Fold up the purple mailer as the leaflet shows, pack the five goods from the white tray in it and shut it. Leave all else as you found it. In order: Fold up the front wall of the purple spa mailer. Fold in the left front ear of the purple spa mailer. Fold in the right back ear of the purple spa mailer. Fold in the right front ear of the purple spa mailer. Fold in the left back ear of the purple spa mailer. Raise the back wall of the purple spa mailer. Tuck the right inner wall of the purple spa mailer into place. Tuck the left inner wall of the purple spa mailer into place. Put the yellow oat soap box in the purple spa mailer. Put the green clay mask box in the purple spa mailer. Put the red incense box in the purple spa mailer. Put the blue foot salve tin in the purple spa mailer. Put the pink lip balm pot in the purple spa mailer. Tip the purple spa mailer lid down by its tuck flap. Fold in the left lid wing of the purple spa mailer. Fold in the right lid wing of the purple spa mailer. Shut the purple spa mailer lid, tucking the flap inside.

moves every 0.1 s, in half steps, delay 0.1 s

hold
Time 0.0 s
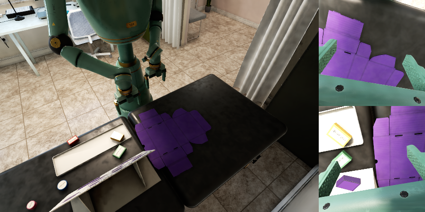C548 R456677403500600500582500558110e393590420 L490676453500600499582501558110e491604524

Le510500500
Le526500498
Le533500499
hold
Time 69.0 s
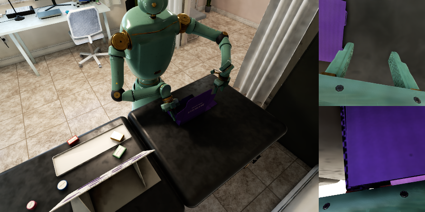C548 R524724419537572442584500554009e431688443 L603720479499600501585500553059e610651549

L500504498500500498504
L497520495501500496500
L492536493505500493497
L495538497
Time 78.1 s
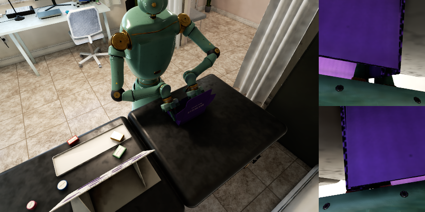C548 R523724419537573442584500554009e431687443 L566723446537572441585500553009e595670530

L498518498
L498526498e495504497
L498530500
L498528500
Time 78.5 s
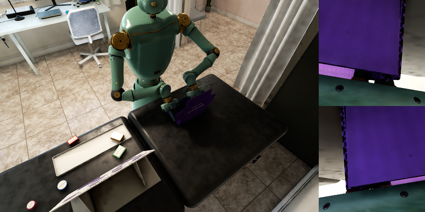C548 R523724419537573442584500554009e431687443 L566724446537571441585500553010e595670530

L498522500
L498516498
L498514498
hold
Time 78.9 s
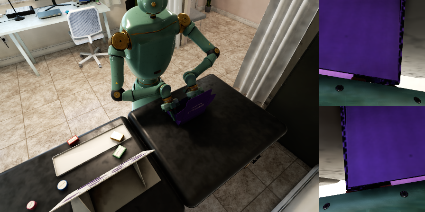C548 R523724419537573442584500554009e431687443 L566724446537572441585500553009e595670530

hold
R500512502500500498531 L498514498500500500531
hold
R500512500
hold
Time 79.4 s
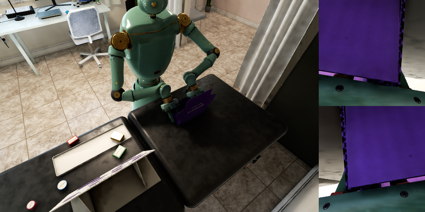C548 R523725419537573443584500554040e431687443 L566725446536573442585500553040e595670530

R500506500 L498506498
R498500502 L498500500
R495480507496500499500e498498498 L495482505
R491452516e497496497 L490458512
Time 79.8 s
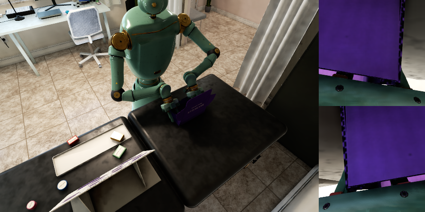C548 R523725419537573443584500554040e431687443 L566724446536573442585500553040e595670530

R479430519502500502500e495496497 L490438521500500498500
R465424518512502508500e493496497 L492428530502500500500
R442438506527502519500e490488490 L504432548509500504500
R414462492545502529500e480474476 L527446576519498512500
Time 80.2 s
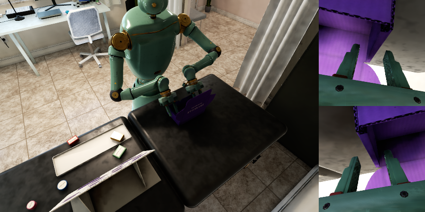C548 R518711423535576445584500554040e430687442 L564712451536573442585500552040e598668532

R396476481552498534500 L542460593526500517500
R384482472547490531500 L550466598530508516500
R382494466531484522500 L553472593527522513500
R383504460517478513500e400466509 L560476587522542510500
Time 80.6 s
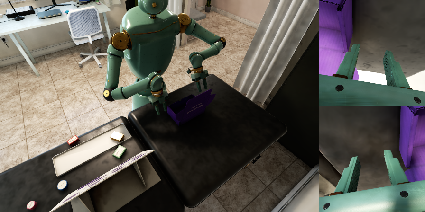C548 R497705419517595475582500557040e420678435 L572702470526585455587500550040e608657547

R384510455508472507500e396476532 L559480577515558505500
R386514453502470502500e396472541 L554484560509564502500
R386514453500472500500e405466543 L551488548504566501500
R388514452500472502500e419464542 L551492546502566502500
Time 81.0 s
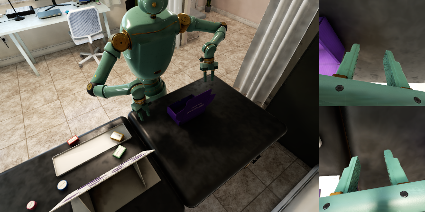C548 R471707409515598486569499572040e397671440 L584698486506591460599499512040e611642574

R388514452498470502500e431462539 L551492548502566500500
R388516452498468500500e443468539 L549490549502566500500
R388516452500468500500e457478536 L547490549502568500500
R388514454500470502500e472488531 L547492549502568498500
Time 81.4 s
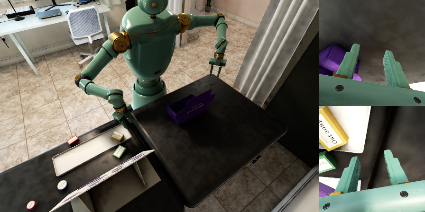C548 R447710398518598490551500586040e380663449 L595696497486592463593499463040e608633588

R415512467498478502500 L547492549503568497500
R460506484 L550492551504568499500
R491502498500498502500 L539496541502552500500
L518498519502524500500
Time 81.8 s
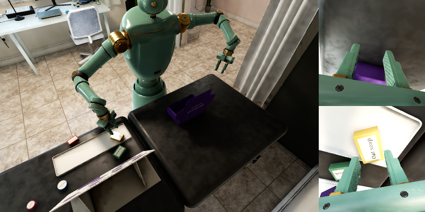C548 R429713391520598492537500593040e376662454 L606694508471593476562500422040e607631591

L501500504502506500500
R500502500 L498500500
hold
R500500502500500500528
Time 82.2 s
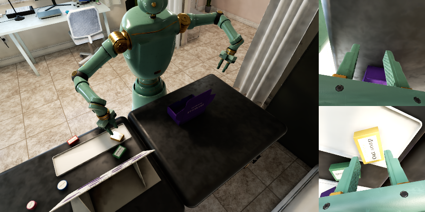C548 R429713391519598493537500593040e376661453 L608694510468593480553500415040e607631591

hold
hold
hold
R503516495
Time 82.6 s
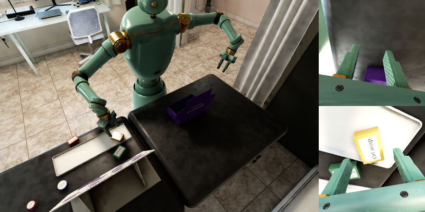C548 R429713391519598493537500593068e376661454 L608694510468593480553500415040e607631591

R510544488
R512560487
R505560495
R500542500
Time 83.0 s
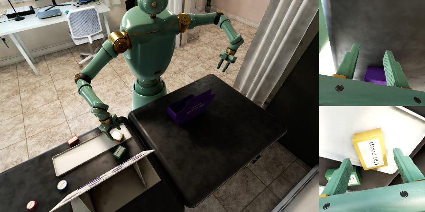C548 R431721389519598493537499593068e380666453 L608694510468593480553500415040e607631591

R498518500
R500504500
hold
hold
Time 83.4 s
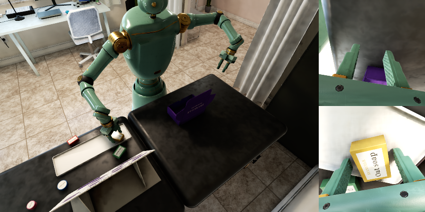C548 R431727389519598493537500593068e382670454 L608694510468593480553500415040e607631591

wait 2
R498498500e501506504
hold
R498498502
hold
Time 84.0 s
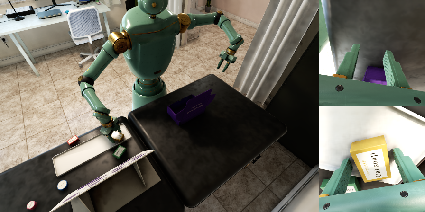C548 R431727389519598493537500593068e382671454 L608694510468593480553500415040e607631591

hold
R500500500500500500472
hold
hold
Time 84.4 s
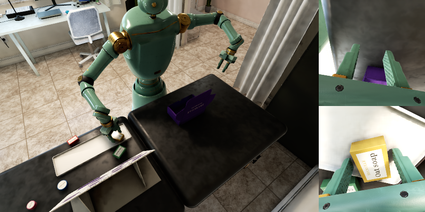C548 R431727389519598493537500593050e382670454 L608694510468593480553500415040e607631591

hold
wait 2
R500494500500500500490
R500472500
R500446500
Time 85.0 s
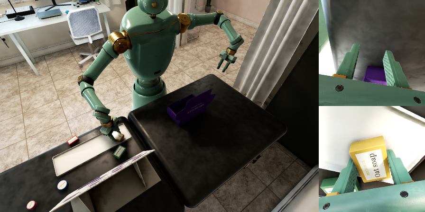C548 R431726389519598493537500593047e382670454 L608694510468593480553500415040e607631591

R500424502
R500414502e478450484
R500444500500500500500
R500480500
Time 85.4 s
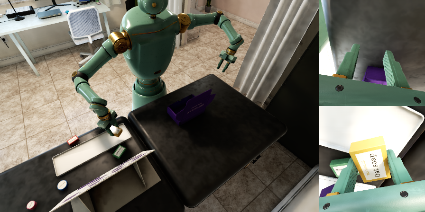C548 R431710389519598492537500593047e377661451 L608694510468593480553500415040e607631591

hold
hold
R548496522500512500500
R595494543500524500500e520506479
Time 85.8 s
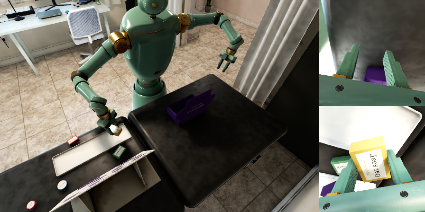C548 R432709389519598492538500592047e377660451 L608694510468593480553500415040e607631591

R613490549500530500500e535518470
R613490549500530498500e546528468
R613492549500530498500e560538465
R611492550500528498500e574542462
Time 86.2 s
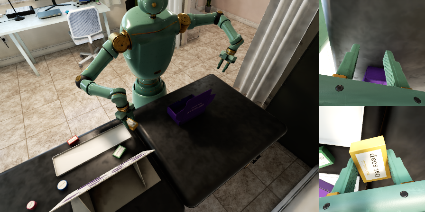C548 R456708400516598488558501581047e384663445 L608694510468593480553500415040e607631591

R611490550500528498500e584540462
R613490549500528498500e596534461
R613490549500528498500e605528463
R610492548500528498500e610520468
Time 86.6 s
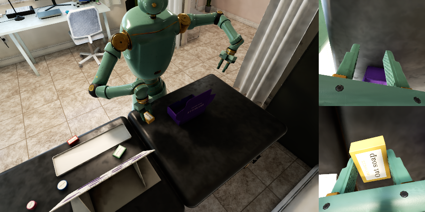C548 R481706411513598484574501567047e403672436 L608694510469593480553500415040e607631591

R612494546502524498500e615514475
R612496544502518498500e617508483
R615498541500512498500e619506493
R617500538e617504504
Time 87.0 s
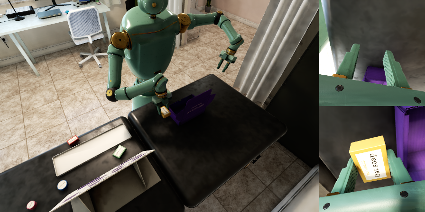C548 R507705422511598483584501554047e429675431 L608694510468593480553500415040e607631591

R614500537e614502517
R616502535e614500527
R616502535e612496535
R610504534
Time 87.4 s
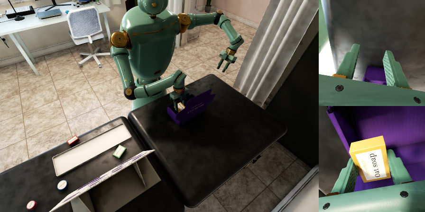C548 R532706430510598482585501553047e455675434 L608694510469593480553500415040e607631591

R566500521
R520500506
R500500500
hold
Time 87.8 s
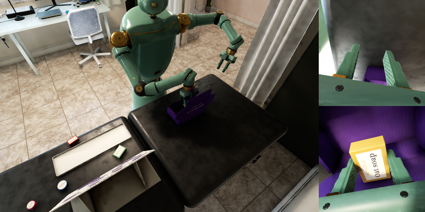C548 R544706433511598482585500553047e469673439 L608694510468593480553500415040e607631591

R498504500
R498526502
R498550502
R498560502500498500500
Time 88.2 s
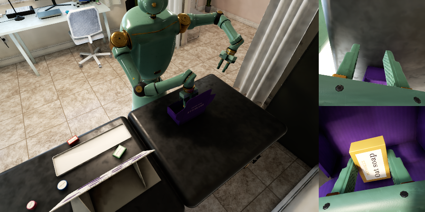C548 R544711434511598482585500553047e468674440 L608694510468593480553500415040e607631591

R498562502
R498552500
R500540498
R500528498
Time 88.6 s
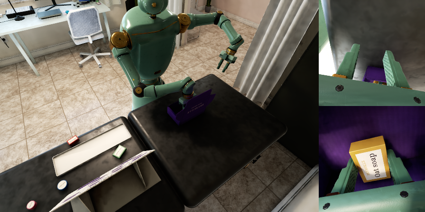C548 R544723434511598482584500554047e467679443 L608694510468593480553500415040e607631591

R500518500
R498510500
hold
hold
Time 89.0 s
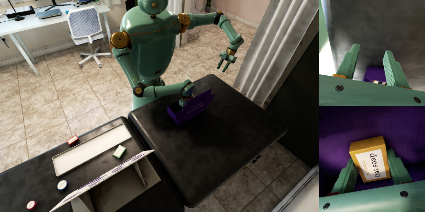C548 R544727433511598482584500554047e466680444 L608694510468593480553500415040e607631591

R496500501
R494498499
R493500497
R495502497
R498502498
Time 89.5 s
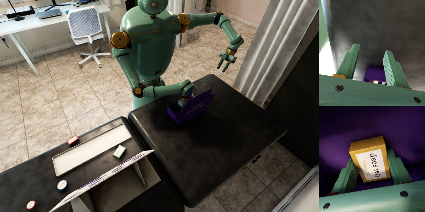C548 R544727433511598483584500554047e465680444 L608694510468593480553500415040e607631591

hold
hold
R498502498500500500514
R498502498500500500506
R500500500
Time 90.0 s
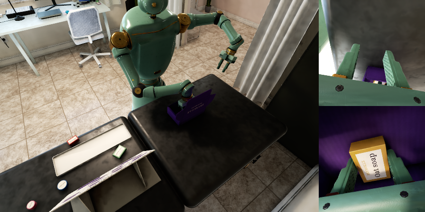C548 R543727433511598483584500554061e465681444 L608694510468593480553500415040e607631591

hold
hold
hold
R500474500
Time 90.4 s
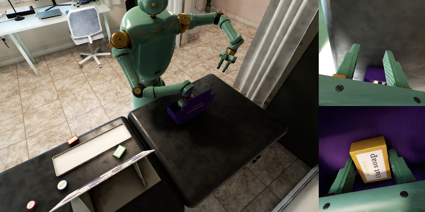C548 R543727433511598483584500554053e465681444 L608694510468593480553500415040e607631591

R500430500
R494402499
R481400496
R452424486
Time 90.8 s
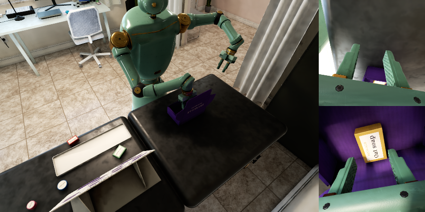C548 R542712433512598483584499554053e466677441 L608694510468593480553500415040e607631591

R413462476
R389488471
R381496468
R384498465500504502500e390498483
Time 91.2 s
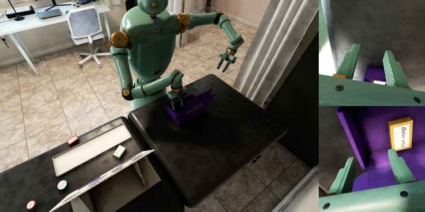C548 R523704427512598482584499554053e452675433 L608694510468593480553500415040e607631591

R385500459500510502500e390498493
R387504451500518502500e395492498
R389510440501526504500e400488503
R398512434500534502500e414486508
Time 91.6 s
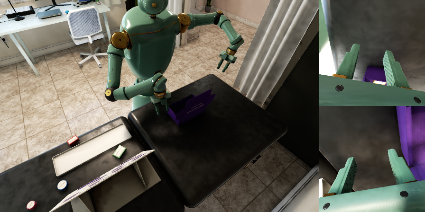C548 R499704417510598481589499545053e427674430 L608694510468593480553500415040e607631591

R403514429500540502500e425484512
R404514426500542502500e435482512
R404514424500544500500e441482513
R406514424498544500500e449482511
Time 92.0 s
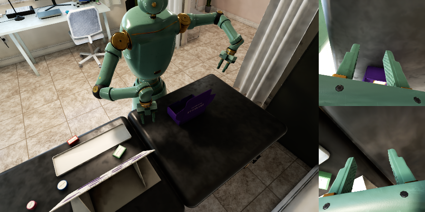C548 R477707400503598480599500516053e410671433 L608694510468593480553500415040e607631591

R406514424498544502500e457482509
R406512426500544500500e465484508
R406512426500542500500e473486506
R406514426498542500500
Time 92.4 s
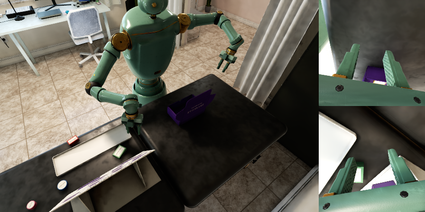C548 R457711383497598480598500482053e400667435 L608694510468593480553500415040e607631591

R404514426498544500500
R427510444498534500500
R468504474
R495498495498502502500
